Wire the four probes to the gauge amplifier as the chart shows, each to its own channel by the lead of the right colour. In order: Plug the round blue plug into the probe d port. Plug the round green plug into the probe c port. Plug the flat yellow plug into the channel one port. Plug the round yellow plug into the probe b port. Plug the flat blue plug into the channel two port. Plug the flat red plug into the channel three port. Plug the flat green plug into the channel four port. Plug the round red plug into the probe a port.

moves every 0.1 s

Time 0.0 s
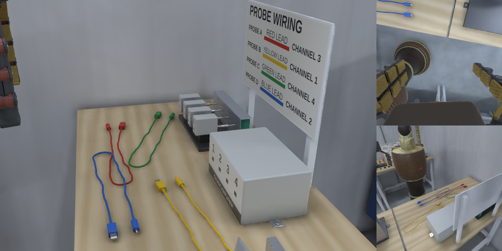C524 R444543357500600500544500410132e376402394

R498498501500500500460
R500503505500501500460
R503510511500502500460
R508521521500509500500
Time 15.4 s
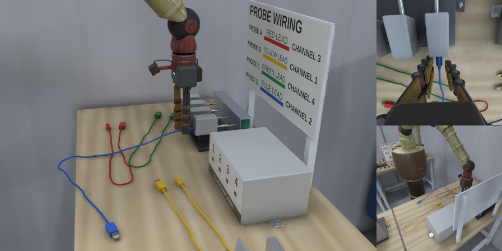C524 R496614503500600500522500403024e426474466

hold
R500498499
R498489498
R497479498500500500509
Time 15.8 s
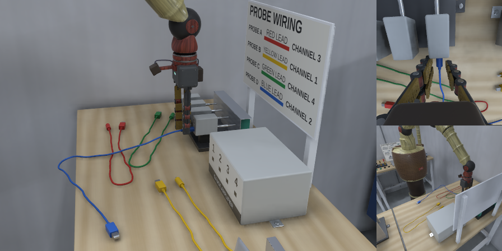C524 R497613503500600500522500403027e426473466

R496469499
R495464502
R493465508
R490470516500499500500
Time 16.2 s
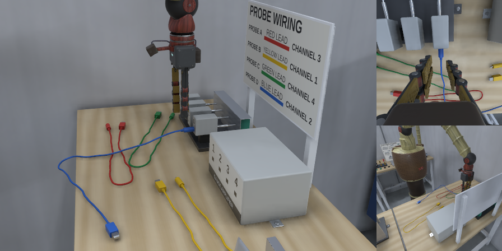C524 R495599505500600500523500403033e422462466

R487478524500496500500
R485483531500492500500
R482489538500482501500
R480493545500472501500
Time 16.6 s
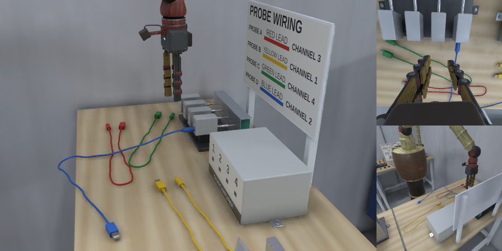C524 R489593518500600500536500407036e418459473

R479497551500465500500
R478499554501462500500
R481500553501463500500
R487499550501466500500
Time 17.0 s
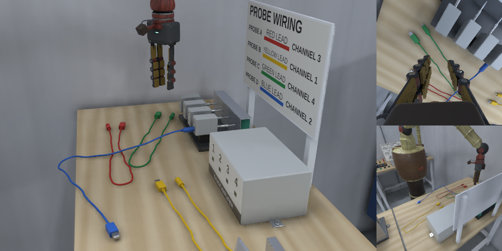C524 R482593538500600500574500432036e413464484

R495500542500471500500
R503500534501475500500
R510506525501480500500
R513515517501484500500
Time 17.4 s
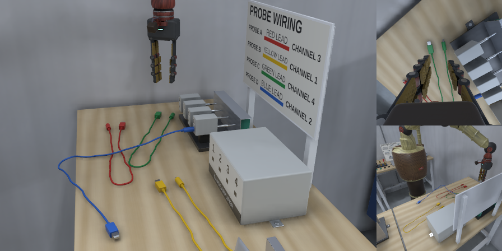C524 R482594556500600499596500470036e412477492

R510529510501490500500
R506538505501495499500
R502539501501498499500
R499532498
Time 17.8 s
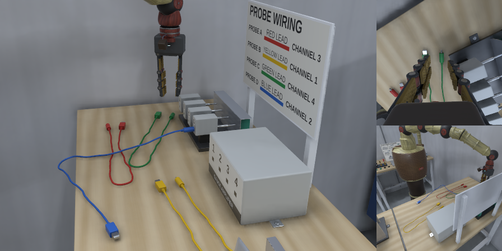C524 R486609560499600499598500481036e414499494

R498522497
R498513496
R498505496
hold
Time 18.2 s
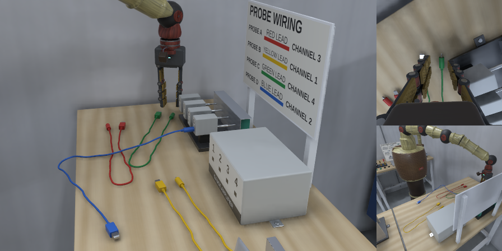C524 R486616560500600500598500481036e413507493

hold
hold
R497497496500500500486
hold
